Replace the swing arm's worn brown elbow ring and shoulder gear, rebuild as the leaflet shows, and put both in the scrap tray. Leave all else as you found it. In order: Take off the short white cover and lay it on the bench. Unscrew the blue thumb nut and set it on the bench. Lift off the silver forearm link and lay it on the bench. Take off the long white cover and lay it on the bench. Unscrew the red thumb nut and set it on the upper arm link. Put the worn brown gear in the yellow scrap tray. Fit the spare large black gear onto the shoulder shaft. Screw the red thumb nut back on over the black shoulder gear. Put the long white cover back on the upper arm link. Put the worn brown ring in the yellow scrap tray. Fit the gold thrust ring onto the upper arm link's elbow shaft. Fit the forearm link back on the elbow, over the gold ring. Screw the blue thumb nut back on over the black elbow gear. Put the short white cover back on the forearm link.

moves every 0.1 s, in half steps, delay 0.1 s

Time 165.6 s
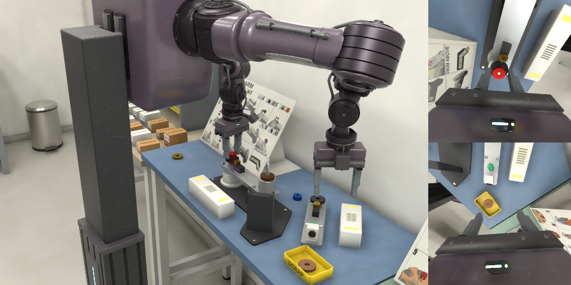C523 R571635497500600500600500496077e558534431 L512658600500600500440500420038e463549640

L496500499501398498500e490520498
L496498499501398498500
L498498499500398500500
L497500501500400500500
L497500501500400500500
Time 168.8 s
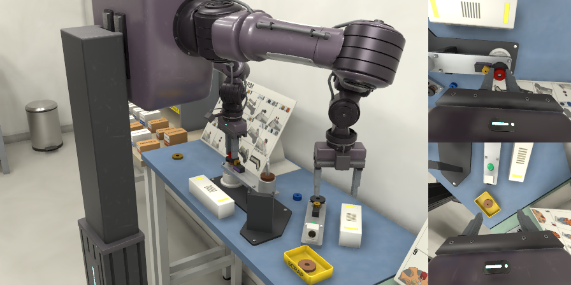C523 R571635497500600500600500496077e558534431 L512658600500600500452500588025e453566638

L497500501500588500500
L497500501500600500500
L497500501500602500500
L498500499500602500500e515478506
L496500499500602500500
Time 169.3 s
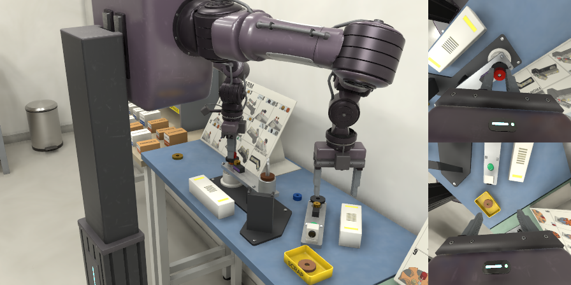C523 R571635497500600500600500496077e558534431 L512658600500600500532500595025e454563639

L496500499499602502500
L497500497499602502500
L495500496500600500500e516480502
L495500496500600500500
L495500496499602502500
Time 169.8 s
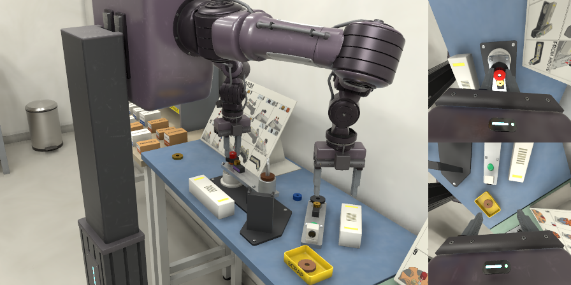C523 R571635497500600500600500496077e558534431 L512658601500600500596499526025e458557640

L493500495499602502500
L493500495500602500500
L493500495499602502500e519476501
L491500497499602502500e522476498
L491500497499602502500e520474499
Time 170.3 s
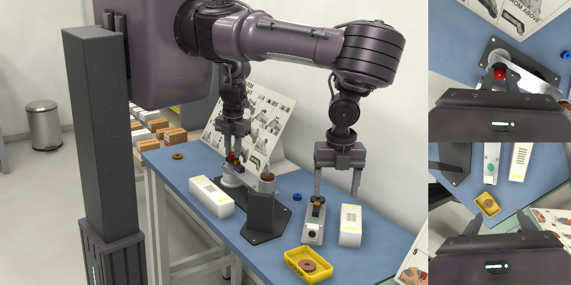C523 R571635497500600500600500496077e558534431 L513658600501600500569500427025e462550640

L491500497499602502500
L490500498499602502500
L490500498499602502500
L489500500501602503500
L489500500501602503500
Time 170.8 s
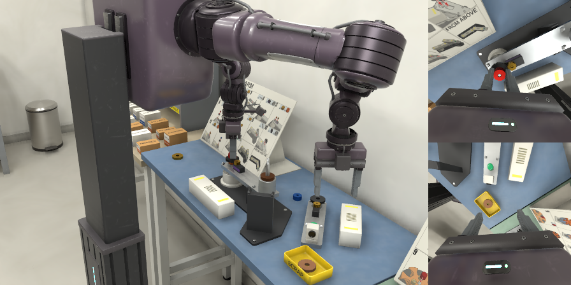C523 R571635497500600500600500496077e558534431 L513658600501600500477500403025e467544639

L489500500502602501500e512488496
L489500502502602501500e510488497
L490500503501600503500e504498500
L490500503501600503500e504498500
L490500503502602501500e503500499
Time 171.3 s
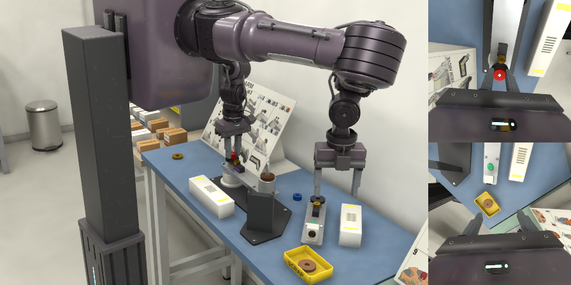C523 R571635497500600500600500496077e558535431 L513658600501600500407500464025e469541639

L492500504502602501500e508496496
L492500504502594501513
L492500504502558501500
L494500504
L494500504502502501500
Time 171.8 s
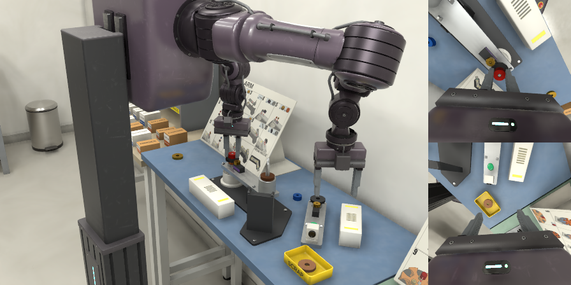C523 R571635497500600500600500496077e558535431 L512658600500600500404500529031e470539638

hold
hold
L498498499
hold
hold
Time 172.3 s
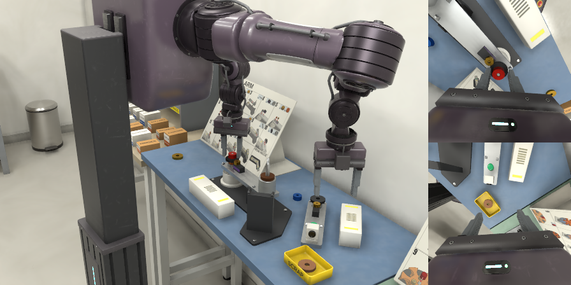C523 R571635497500600500600500496077e558535431 L512658600500600500404500529038e471539638

hold
L497500501500456500500
L497500501500412500500
L497498501501400498500
L498498499501400498500
L496500499500400500500
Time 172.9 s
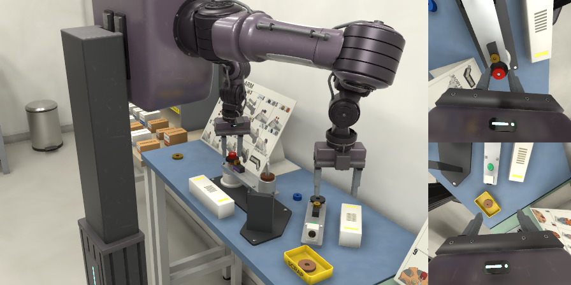C523 R571635497500600500600500496077e558535431 L512658600500600501403500477038e467543639

L496500500500398500500
L497500501501398498500
L498500499501400498500
L497498501500398500500e490518498
L498498499500398500500
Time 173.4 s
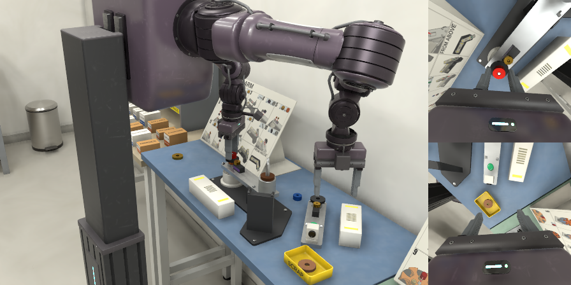C523 R571635497500600500600500496077e558535431 L512658600500600500465500406038e462551640

L498500499500400500500
L498500499501400498500
L497498501501398498500
L497500501500398500500e492518497
L498500499500400500500
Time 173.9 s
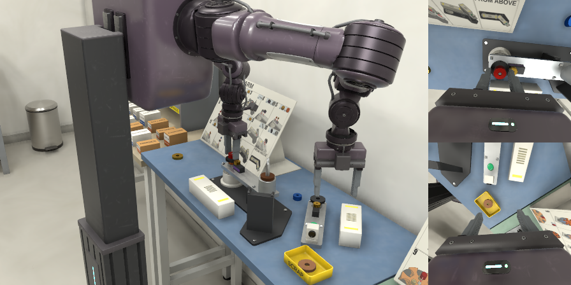C523 R571635497500600500600500496077e558534431 L512658600500600500567500425038e457557640

L498498499500400500500
L496498500500398500500
L497500501500398500500
L498500499500400500500e498514495
L498500499502400501500
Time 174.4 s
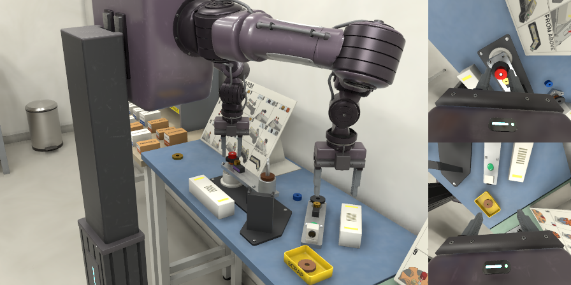C523 R571635497500600500600500496077e558534431 L512658600500600500599500514038e454562639

L496498499500398500500
L498498499500398500500
L497500501500400500500
L498500499500406500500e499506497
L496500500500442500500
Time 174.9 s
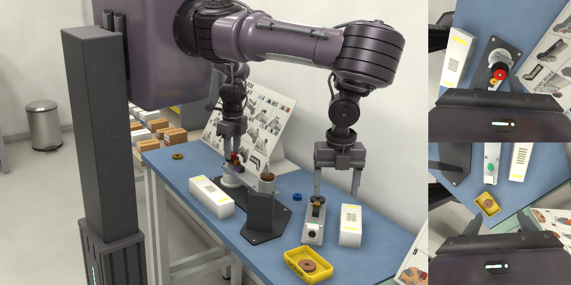C523 R571635497500600500600500496077e558534431 L512658600500600500552500585038e452567637

L498498499
L498498499500498500500
L498498499500500500462
hold
hold
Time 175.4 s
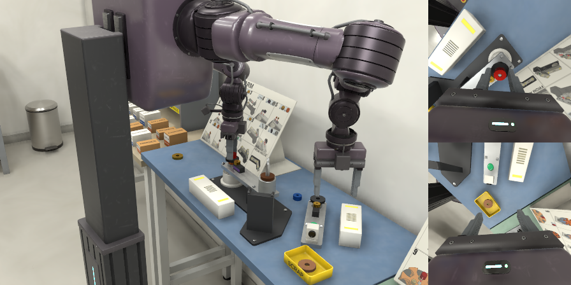C523 R571635497500600500600500496077e558534431 L512658600500600500529500596038e452567637

hold
hold
hold
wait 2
L496500499500544500500
L496500499500588500500
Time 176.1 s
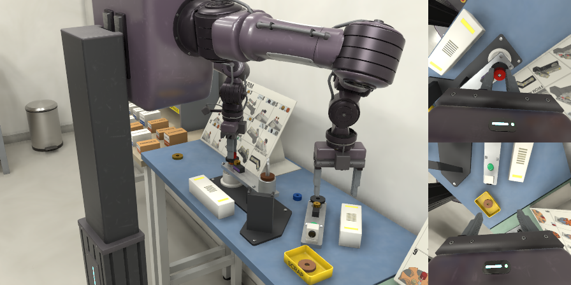C523 R571635497500600500600500496077e558534431 L512658600500600500529500596025e452566637

L496500499500600500500e515480506
L497500497500602500500
L495500496500604500500
L495500496500604500500
L495500496500604500500
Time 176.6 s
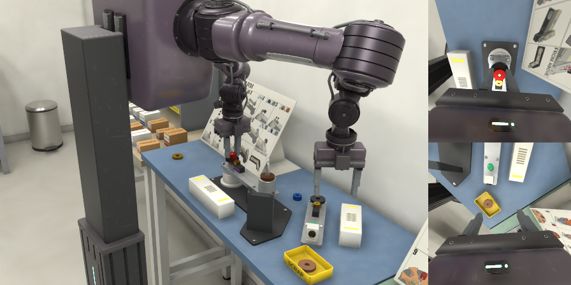C523 R571635497500600500600500496077e558534431 L512658601500600501596500527025e455561639

L493500495500604500500e516478504
L493500495500604500500e518476502
L493500495499602502500
L491500497499602502500
L491500497499604502500
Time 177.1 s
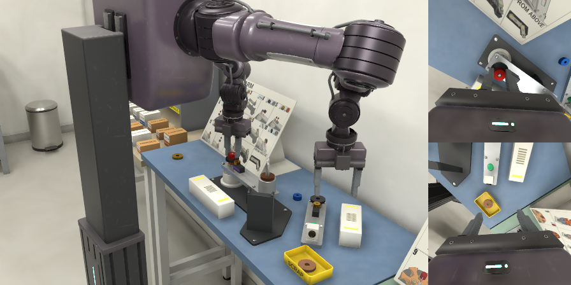C523 R571635497500600500600500496077e558534431 L513658601500600501582500443025e458556640

L491500497499604502500
L490500498499604502500e520478499
L490500498499604502500e522472499
L490500498499602502500
L489500500501602503500
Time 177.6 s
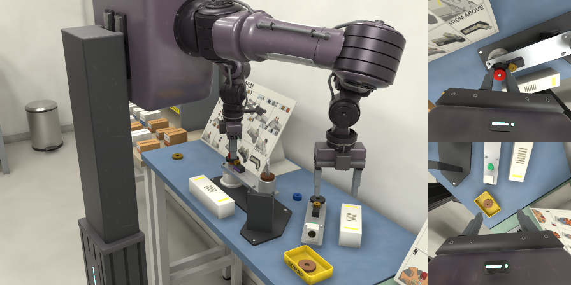C523 R571635497500600500600500496077e558534431 L513658600501600500497500400025e462550640

L489500500501604503500
L489500502501604503500
L490500503501604503500
L490500503501602503500
L490500503502602501500e527470491
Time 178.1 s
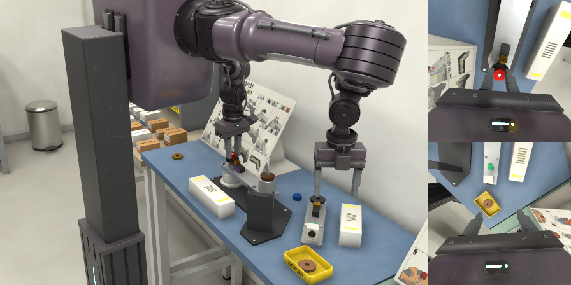C523 R571635497500600500600500496077e558534431 L513658600501600500415500447025e467544639

L492500504502604501500
L492500504502596501513
L492500504502558501500
L494500504502520501500
hold
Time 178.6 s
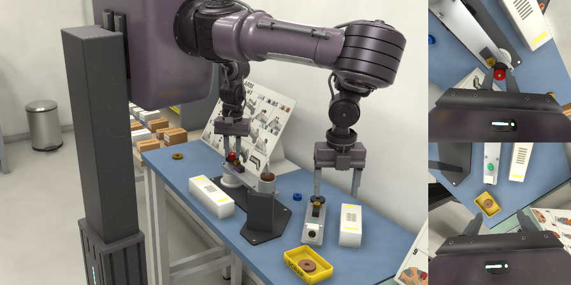C523 R571635497500600500600500496077e558534431 L512658600500600500404501527025e472538638

hold
hold
hold
hold
hold
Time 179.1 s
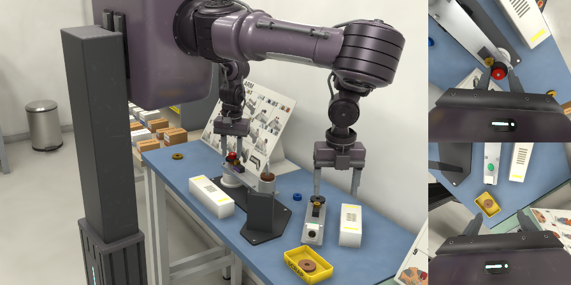C523 R571635497500600500600500496077e558534431 L512658600500600500404500529038e472538637

L496498500500458500500
L496498500500414500500
L497500501500400500500
L497500501500398500500
L498500499501398498500
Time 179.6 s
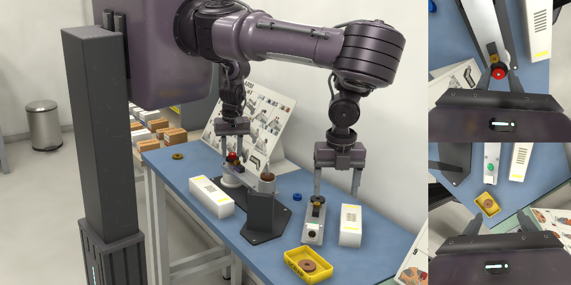C523 R571635497500600500600500496077e558534431 L512658600500600500403500477038e469542639

L497500501501398498500
L498498499500398500500
L498498499500400500500e492520499
L496500499500400500500
L496500500501398498500
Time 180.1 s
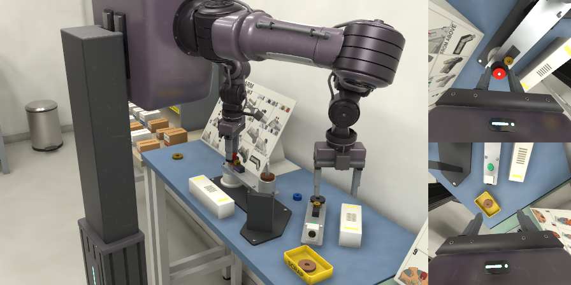C523 R571635497500600500600500496077e558534431 L512658600500600500474500403038e463550640

L496500500500398500500
L498498499500400500500
L497498501500400500500
L497500501500400500500e492516497
L498500499502398501500
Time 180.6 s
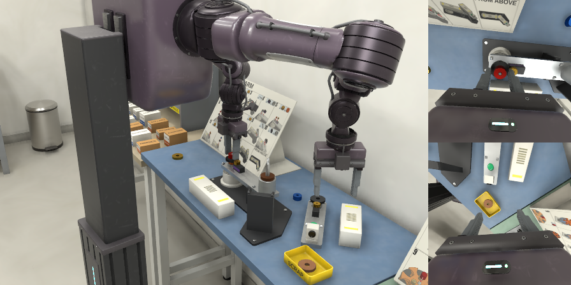C523 R571635497500600500600500496077e558534431 L512658600500600500566500425038e458556640

L498500499502398501500
L498500499501398498500
L497498501501400498500
L496498500500400500500
L496500500500398500500e495514496
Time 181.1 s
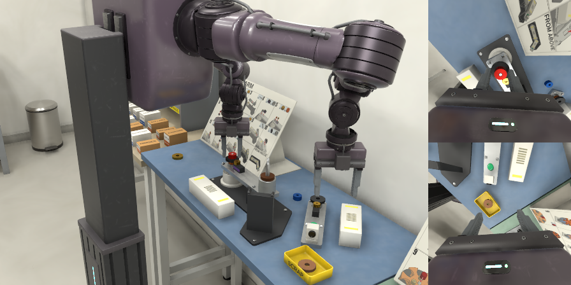C523 R571635497500600500600500496077e558534431 L512658600500600500600500504038e455561639

L498500499500398500500
L498498499500400500500
L498500499500400500500
L498500499500406500500
L498498499500442500500
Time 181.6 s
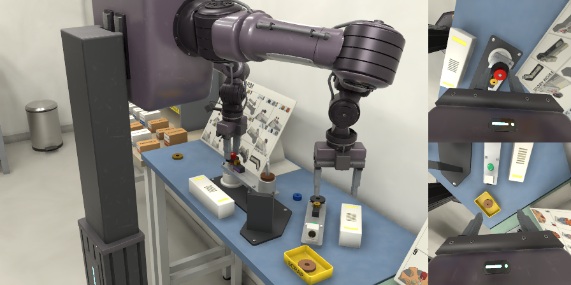C523 R571635497500600500600500496077e558534431 L512658600500600500553500585038e453566638

L497498501500480500500
hold
L497500501500500500462
hold
hold
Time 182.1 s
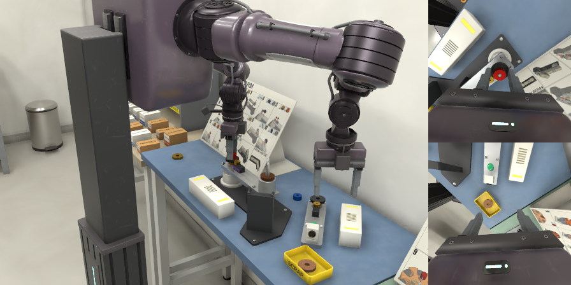C523 R571635497500600500600500496077e558534431 L512658600500600500528500596038e452567637

hold
hold
hold
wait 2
L496498499500546500500e509488503
L496500499500592500500
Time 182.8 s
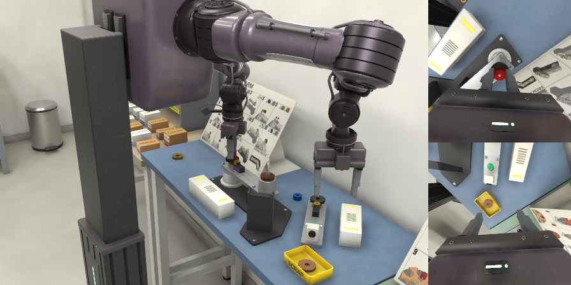C523 R571635497500600500600500496077e558534431 L512658600500600500533500594025e452567637

L496500499500604500500
L497500497500604500500
L497500497500604500500e513480505
L495498496498604499500
L495498496498606499500
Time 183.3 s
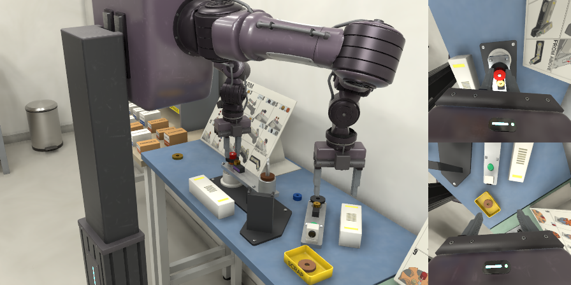C523 R571635497500600500600500496077e558534431 L512658601500600501597500524025e455562639

L495498496500606500500
L493500495500606500500e518478502
L493500495497606501500
L492500497499606502500
L492500497499604502500
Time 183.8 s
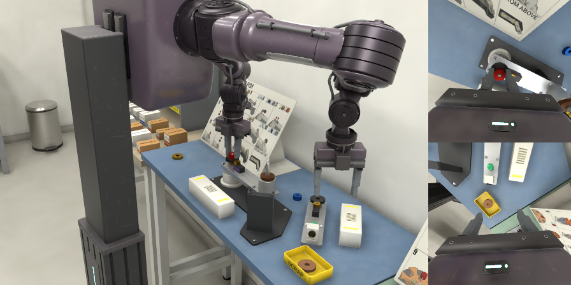C523 R571635497500600500600500496077e558534431 L513658600501600501564500423025e459555640

L492500497499604502500
L490500498499606502500e519474501
L492500499499606502500
L492498499499606502500
L491498501499604502500
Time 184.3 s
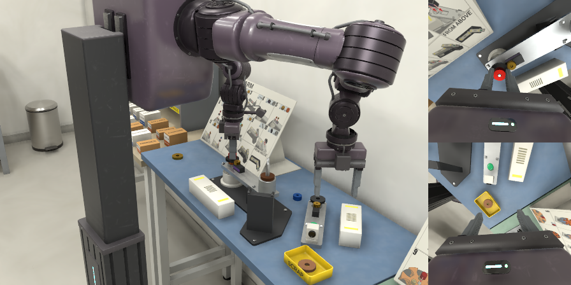C523 R571635497500600500600500496077e558534431 L513658600501600500478500402025e463550640

L491498501499604502500
L491498501501606503500
L492498504502606501500e526470493
L492498504500606500500
L494498504502598501500
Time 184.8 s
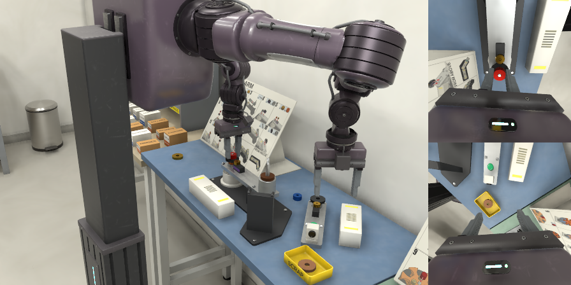C523 R571635497500600500600500496077e558534431 L513658600501600500406500466025e467544639

L494498504502562501500
hold
hold
hold
L494500498500504500517
hold
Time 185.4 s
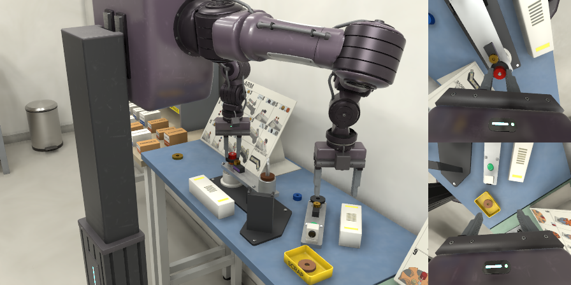C523 R571635497500600500600500496077e558534431 L512658600500600500400500502027e470540638

hold
hold
hold
L498498499500500500500
hold
